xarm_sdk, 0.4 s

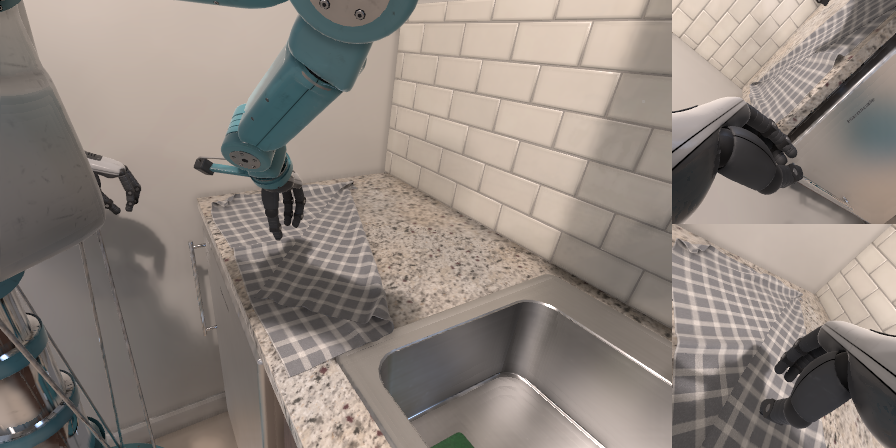R 296 -363 1013, 6 -1 -100, 100 -2 6, 34, tips 15 22 124, 21 71 125, 4 71 125. L 308 31 976, 12 -13 -98, -66 73 -18, 10, tips 15 -34 124, 21 -59 125, 4 -60 125. Camera -243 -619 1324, 85 25 -46, 30 -95 5
right.set_servo_cartesian([295.6, -363.3, 1013.0, 176.6, 0.3, 88.6])
right.set_gripper_position(303)
right.move_thumb(15.0, 22.1, 124.2)
right.move_index(20.9, 71.2, 125.4)
right.move_middle(4.0, 71.5, 124.8)
left.set_servo_cartesian([307.7, 31.3, 975.6, -169.8, -0.1, -138.0])
left.set_gripper_position(87)
left.move_thumb(15.1, -34.4, 124.2)
left.move_index(20.8, -58.9, 125.4)
left.move_middle(4.2, -59.5, 124.9)

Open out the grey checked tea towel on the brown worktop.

right.set_servo_cartesian([233.8, -367.0, 964.6, 179.6, -0.1, 91.5])
right.move_thumb(15.1, 21.8, 124.2)
right.move_middle(4.1, 71.5, 124.7)
left.set_servo_cartesian([307.8, 31.3, 975.6, -169.8, -0.1, -138.0])
left.set_gripper_position(88)
left.move_thumb(15.2, -34.5, 124.2)
left.move_index(21.0, -58.7, 125.2)
left.move_middle(4.3, -59.7, 125.0)
